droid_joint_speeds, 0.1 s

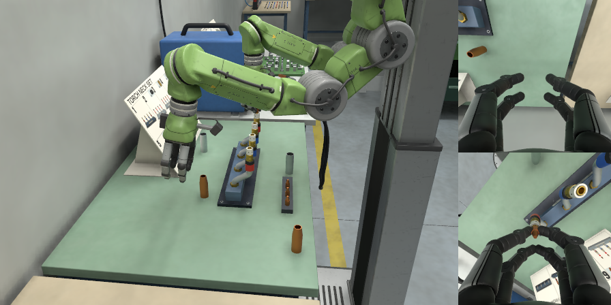R joints -6 -42 53 103 117 151 74, 328 -171 183, 0 0 -100, 65 76 0, 5, tips 18 -9 146, 18 12 146, -18 6 146, -18 -3 146. L joints 17 -22 60 75 135 131 26, 469 305 200, 17 0 -99, 0 100 0, 34, tips 18 25 147, 18 -25 146, -18 -25 146, -18 25 146. Torso joints 840. Base. Camera 230 1089 652, 13 -88 -45, -99 -13 -3

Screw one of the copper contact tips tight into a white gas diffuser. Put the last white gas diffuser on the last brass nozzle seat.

[0.02, -0.02, -0.10, 0.00, 0.26, -0.31, 1.18, 1.00, 0.000, 0.000, 0.000, 0.000, 0.000, 0.000, 0.000, 0.000, 0.000, 0.000, 0.000, 0.000, 0.00, 0.02, -0.13, 0.03, 0.09, -0.15, 0.09, 0.73, 0.000, 0.000, 0.000, 0.000, 0.000, 0.000, 0.000, 0.000, 0.000, 0.000, 0.000, 0.000, 0.042, 0.000, 0.000, 0.00]
